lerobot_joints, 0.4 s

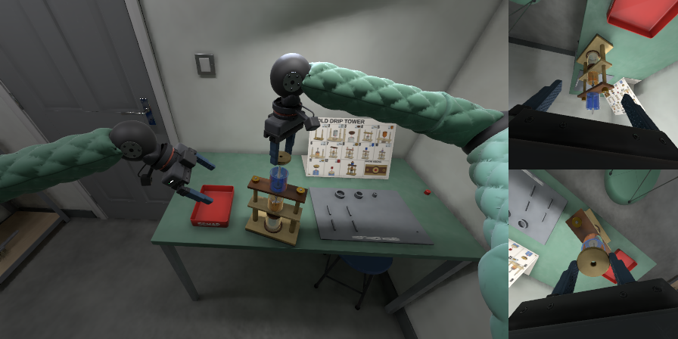R joints 87 47 -73 128 97 -103 41, 587 -139 362, 0 0 -100, -64 77 0, 56. L joints 76 58 -74 136 91 -57 -19, 559 70 305, 10 -65 -75, 99 -3 16, 110. Torso joints 675. Base. Camera 147 -9 684, 76 -9 -64, -12 -99 0
{"right_j1.pos": 87.5, "right_j2.pos": 47.1, "right_j3.pos": -73.1, "right_j4.pos": 127.5, "right_j5.pos": 97.5, "right_j6.pos": -102.7, "right_j7.pos": 41.0, "right_grip.pos": 51, "left_j1.pos": 76.0, "left_j2.pos": 57.5, "left_j3.pos": -74.0, "left_j4.pos": 136.0, "left_j5.pos": 90.7, "left_j6.pos": -56.9, "left_j7.pos": -18.9, "left_grip.pos": 100, "t1.pos": 675.0, "forward.pos": 0.0, "left.pos": 0.0, "turn_left.pos": 0.0}

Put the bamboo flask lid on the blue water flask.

{"right_j1.pos": 86.8, "right_j2.pos": 47.2, "right_j3.pos": -73.5, "right_j4.pos": 127.7, "right_j5.pos": 96.6, "right_j6.pos": -102.3, "right_j7.pos": 40.9, "right_grip.pos": 42, "left_j1.pos": 75.9, "left_j2.pos": 57.5, "left_j3.pos": -74.0, "left_j4.pos": 136.0, "left_j5.pos": 90.7, "left_j6.pos": -56.9, "left_j7.pos": -18.9, "left_grip.pos": 100, "t1.pos": 675.0, "forward.pos": 0.0, "left.pos": 0.0, "turn_left.pos": 0.0}
